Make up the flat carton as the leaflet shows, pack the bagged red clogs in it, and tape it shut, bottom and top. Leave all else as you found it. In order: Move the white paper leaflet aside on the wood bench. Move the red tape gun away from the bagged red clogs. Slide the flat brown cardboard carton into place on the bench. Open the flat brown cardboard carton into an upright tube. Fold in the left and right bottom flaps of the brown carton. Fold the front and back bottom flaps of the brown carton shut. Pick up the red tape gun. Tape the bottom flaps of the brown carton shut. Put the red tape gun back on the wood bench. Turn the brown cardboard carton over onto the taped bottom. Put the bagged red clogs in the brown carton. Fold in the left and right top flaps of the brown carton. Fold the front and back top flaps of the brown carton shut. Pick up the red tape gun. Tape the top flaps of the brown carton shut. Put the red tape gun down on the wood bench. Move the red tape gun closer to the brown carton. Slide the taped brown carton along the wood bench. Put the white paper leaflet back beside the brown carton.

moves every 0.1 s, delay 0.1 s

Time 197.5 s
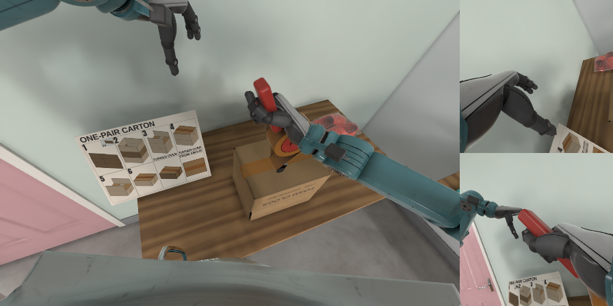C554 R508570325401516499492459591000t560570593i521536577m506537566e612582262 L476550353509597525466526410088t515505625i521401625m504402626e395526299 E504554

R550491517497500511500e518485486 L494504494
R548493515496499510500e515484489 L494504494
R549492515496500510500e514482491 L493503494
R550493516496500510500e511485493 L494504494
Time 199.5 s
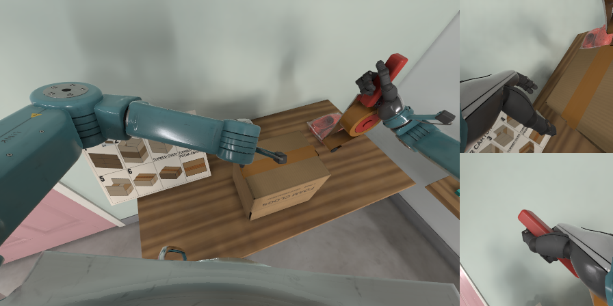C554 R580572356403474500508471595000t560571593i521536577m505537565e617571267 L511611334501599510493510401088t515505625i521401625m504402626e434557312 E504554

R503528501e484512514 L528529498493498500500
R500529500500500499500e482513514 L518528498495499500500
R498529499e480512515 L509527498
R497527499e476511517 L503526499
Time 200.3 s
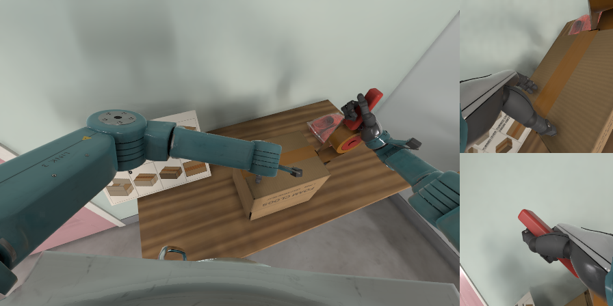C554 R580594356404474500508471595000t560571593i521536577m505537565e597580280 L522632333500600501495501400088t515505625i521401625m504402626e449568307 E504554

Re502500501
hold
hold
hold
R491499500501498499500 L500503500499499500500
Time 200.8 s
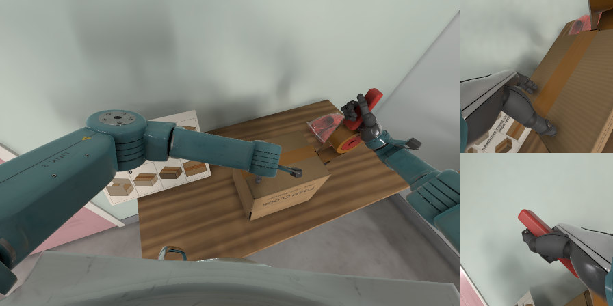C554 R580594356403474500508471595000t560571593i521536577m505537565e596580281 L522632333500600501495501400088t515505625i521401625m504402626e449568307 E504554

R484499500502496499500 L500506501
R484499500501497501500 L501509501500499500500
R490499499499499504500 L500511500m501499500
R493499497497500506500 L500511499m501498501
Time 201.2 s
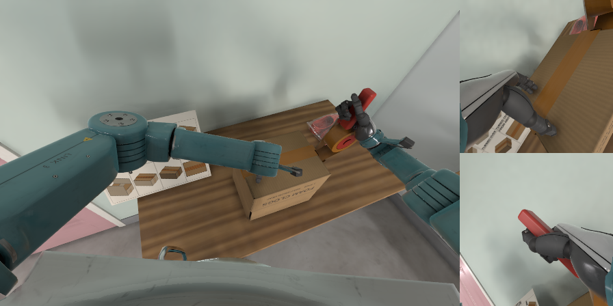C554 R576593356404473496505469595000t560571593i521536577m505537565e596581281 L523633334500600502497502400088t515505625i521401625m503403625e450569307 E504554

R495497498497500506500 Lm501497501
R495492499498499504500 Lm501496501
R496487501 Lt502498500m502495501
R497484501499500503500
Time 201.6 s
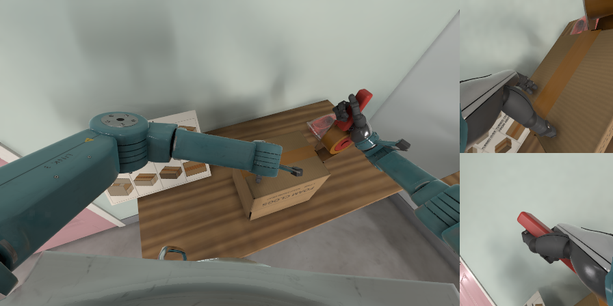C554 R573592355406467496506472596000t559570594i521536577m505537564e600583275 L523633334500600502497502400089t514506624i521401625m503404624e450569307 E504554

R498484501 Lt502497500m502494502
R498484501 Lm503494502
R498483502 Lt503497501m503493502
R498484502 Lt503497501
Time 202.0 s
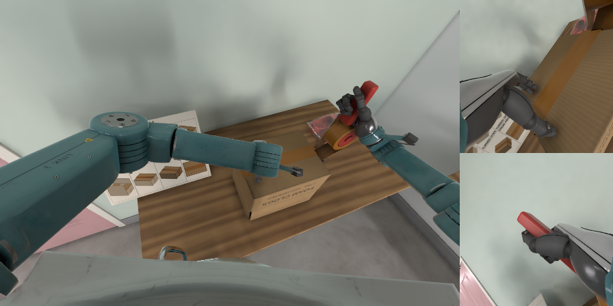C554 R573585355406467496506472596000t559570594i521536577m505537563e606582271 L523633334500600502497502400089t514506624i521401625m503403625e450569307 E504554

R498484502499500502500
R499485501501500496500 Lm503493501
R498485501503500491500 Lt503498501
R493487500503500492500
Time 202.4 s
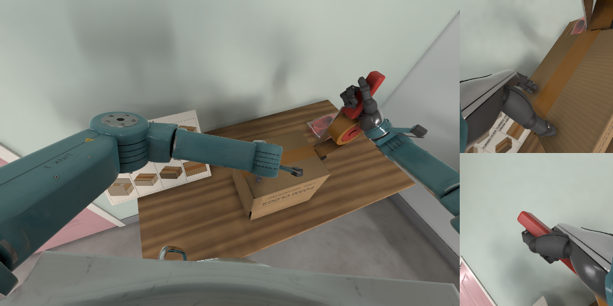C554 R573579355405471496505471595000t559570593i521536577m505537564e610579269 L523632334500600502498502400088t514505624i521401625m504402625e450569307 E504554

R488491498501500495500 Lt503498501
R488499497
R491506498501500498500
R487506497501500498500 Lt504499500
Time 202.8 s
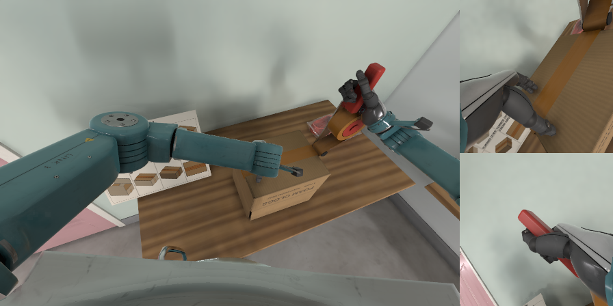C554 R569576354403478495502468595000t560571593i521536577m505537565e614577267 L523632334500600502497502400088t514504625i521401625m505401625e451569307 E504554

R480503494
R475501492
R472501492
R471501492
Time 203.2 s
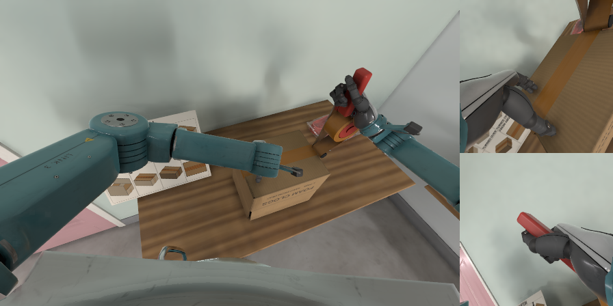C554 R562577351402482495501465594000t559569594i521536577m505537563e614578264 L523632334500600502497502400089t514505624i521401625m505401626e450569308 E504554

R471502492 Lm501496500
R471502492m500505502 Lt505499500
R471504492m500507503
R475504494m500507503 Lt505500501
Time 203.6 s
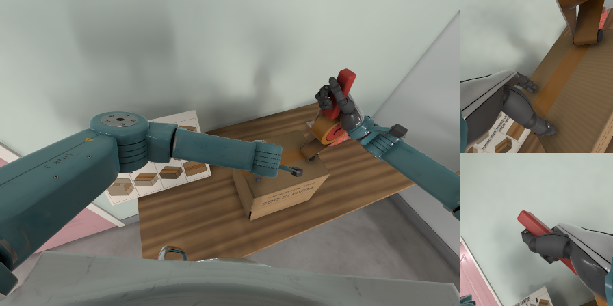C554 R550576348402484494500465594000t560570593i521536578m505537564e615580262 L523633334500600502497502400089t514504624i521401625m505399625e450569308 E504554

R477504495m500507502 Lm500498501
R485504497m501505498 Lt505500501
Rt492512494m501502494 Lm500498501
L500511499m500498501
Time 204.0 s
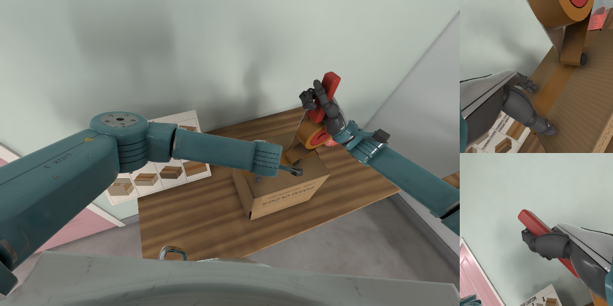C554 R541576345402481495501466594000t561570592i521536578m505544569e613583261 L523633334500600502497502400089t515504625i521401625m505400625e450569308 E504554

Rm499496494 Lt502498500i500502500m500500501
Rm498495494 L500509499t501492501i500507501m500503500
L500499498501498500500t501479502i499514502m500508500
Rm498498492 L500486498504497500500t502464500i499522501m500514500
